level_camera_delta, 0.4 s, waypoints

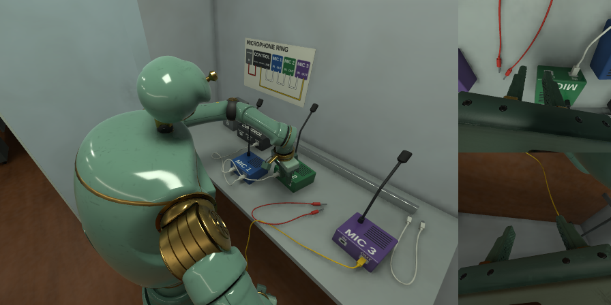R 95 917 310, 10 86 51, -96 -6 29, 70. L 207 565 579, 20 98 8, -36 0 93, 28. Base. Camera 1507, -1 60 80, 100 2 0

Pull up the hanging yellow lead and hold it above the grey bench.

R455588635512491490500 L500500500 B500500500
